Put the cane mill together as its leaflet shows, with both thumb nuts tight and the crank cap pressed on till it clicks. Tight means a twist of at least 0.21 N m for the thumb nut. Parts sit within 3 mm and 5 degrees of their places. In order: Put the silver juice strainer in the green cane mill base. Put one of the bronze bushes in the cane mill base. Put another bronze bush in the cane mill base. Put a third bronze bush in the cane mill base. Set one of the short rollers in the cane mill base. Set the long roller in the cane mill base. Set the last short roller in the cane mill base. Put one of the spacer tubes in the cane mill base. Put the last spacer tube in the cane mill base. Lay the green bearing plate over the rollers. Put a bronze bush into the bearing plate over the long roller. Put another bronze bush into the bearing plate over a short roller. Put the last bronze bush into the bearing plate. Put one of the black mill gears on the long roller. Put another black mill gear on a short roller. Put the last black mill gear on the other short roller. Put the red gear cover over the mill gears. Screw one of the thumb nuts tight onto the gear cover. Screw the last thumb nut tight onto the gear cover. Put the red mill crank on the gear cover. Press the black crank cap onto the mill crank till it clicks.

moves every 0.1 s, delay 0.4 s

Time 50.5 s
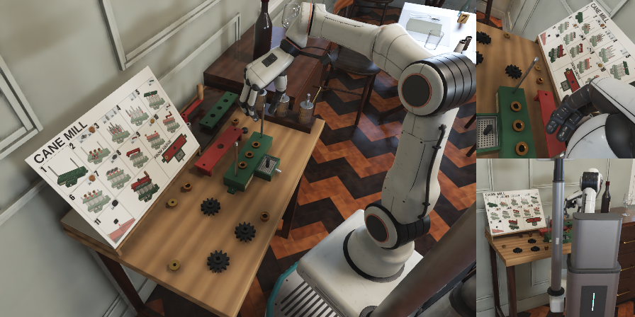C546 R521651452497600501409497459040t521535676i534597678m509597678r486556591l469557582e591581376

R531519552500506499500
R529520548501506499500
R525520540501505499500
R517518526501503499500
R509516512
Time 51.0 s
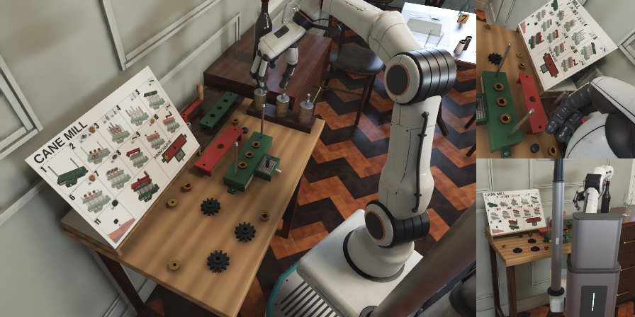C546 R532644474498600500405498470040t521536676i534597678m509597678r486557594l470556584e589586390

R503509504502501499500
R501503500
hold
hold
R500507500500502500500t500497500i500503500m500503500
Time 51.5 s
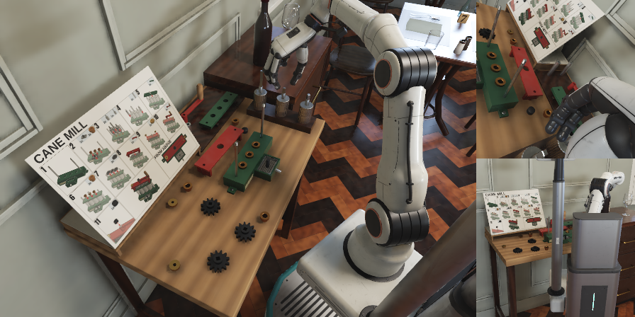C546 R543654492499600499403499476040t521536676i534597678m509597678r486557594l470556584e591592404

R500515499500505500500t500491500i500509500m500509500
R500520498500506500500t500489500i500510500m500511500
R501520498501505500500t500492500
R501520499501503500500
R501519499
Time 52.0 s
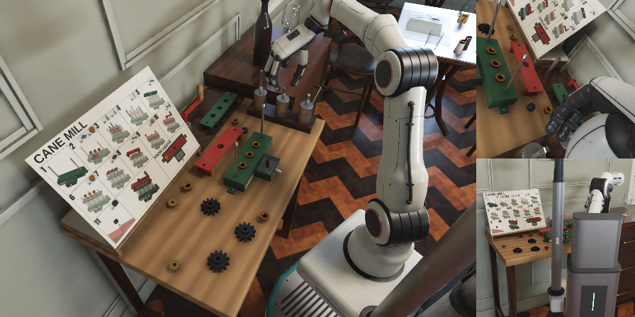C546 R543656492500600500402500478041t521535676i534598678m509598678r486557594l470556584e591592403

R501517499
R500514499
R500507499
hold
hold
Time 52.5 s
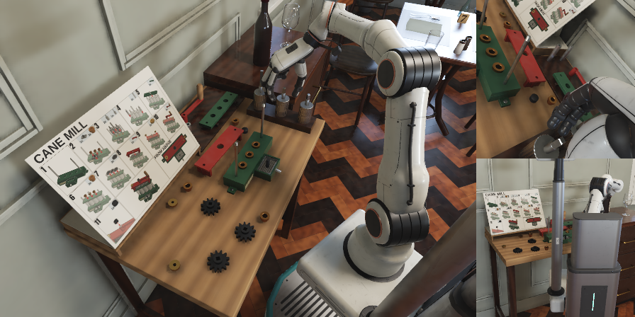C546 R543668492501600500401501486062t521525676i534608678m509609678r486557594l470556584e591591402

R501499499
hold
hold
hold
R501498498
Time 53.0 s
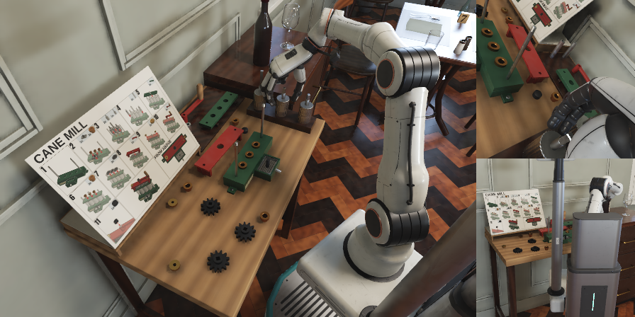C546 R543672492500600501401500485062t521525676i534608678m509609678r486557594l470556584e591591402

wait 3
R500500499t500507500i500494500m500495500
R499500499t500512500i500489500m500489500
Rt500512500i500488500m500488500
Rt501500500i499500500m499500500
Rt501506498i499499499m500500499r500500498l500500499
Rt502517496i499494498m500495498r500500496l500501497
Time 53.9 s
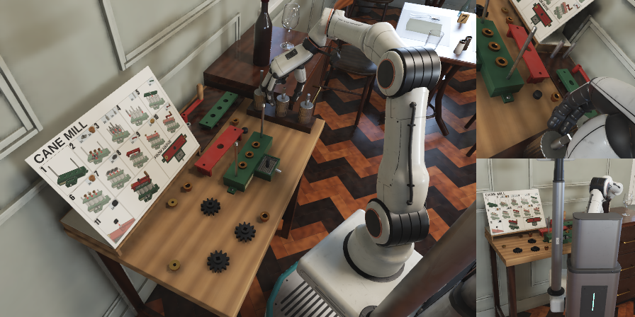C546 R543672492500600501401500485060t521526677i534607678m509608678r486557594l470556584e591591402

Rt502530492i499485497m500486496r500500496l501501496
Ri499486497r500500496l501501496
Rt502528493i498485497m499489497r500500496l501501497
Rr500500496l501501497
R500498499t503528492r500501496l500501497
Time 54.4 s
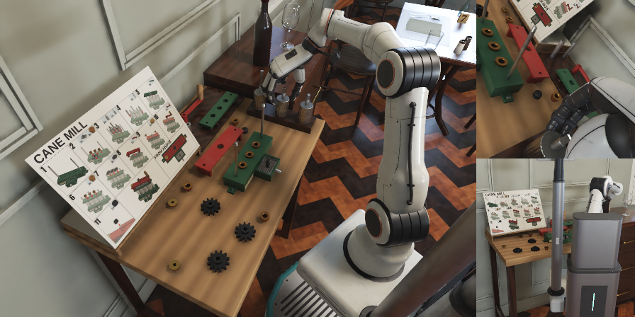C546 R543672492500600501401500485042t522535676i533598677m509599677r486557592l470556583e591591402

Rr500501496l500501497
R500498499
R500497499r499501496l500501497
R500495499
R500493499
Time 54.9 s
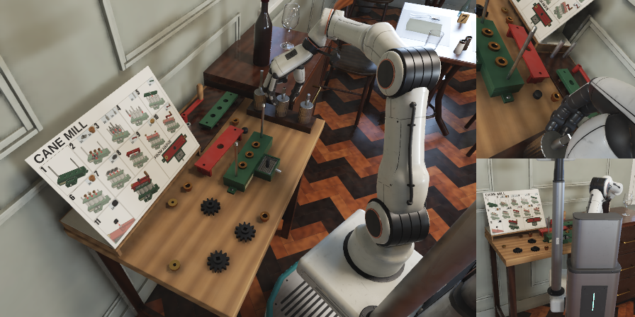C546 R543672492500600501401500485039t521537676i533597678m508596677r486557586l470558577e591591402

R500490499r500502498l500500498
R500486499
R500480498
R500472494500499500500i498485496m500489496r499502499
R501470481500497500500
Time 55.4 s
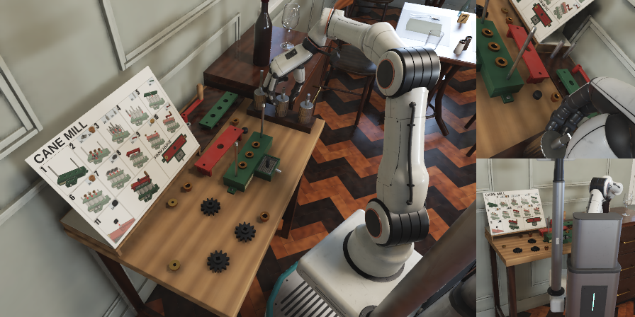C546 R543672492500600500401500485039t521537676i534597678m508597677r486558581l469559573e591591402

R501472466500495500500
R501474452499493500500
R501473444499492500500
R499475440499491500500
R495478441498491500500
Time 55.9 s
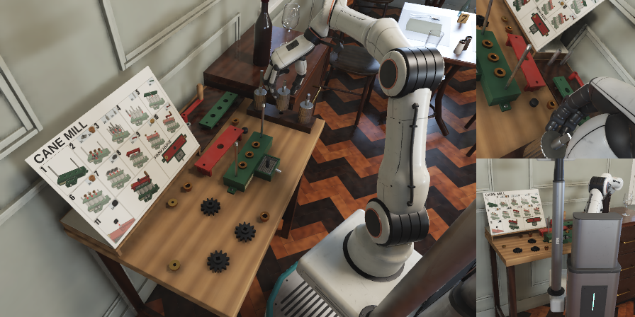C546 R543662489500600501401500483039t521537676i533597678m508597677r485561579l469559572e591589398

R487484449498492500500
R478492459498494500500
R464501469498496500500
R454509479498497500500
R454512487
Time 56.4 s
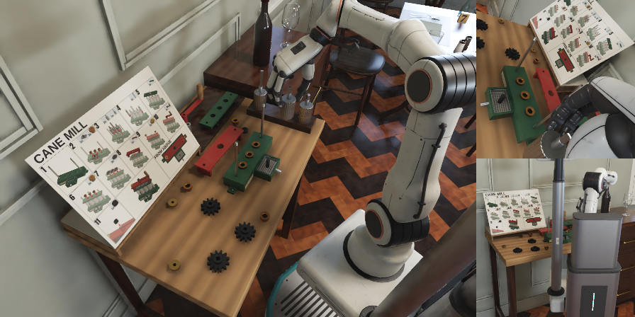C546 R542650460500600502405500469039t522537676i534597678m508597677r485561579l469559572e595581374

R463513493499499501500
R478513497
R491512499
R500506500
hold
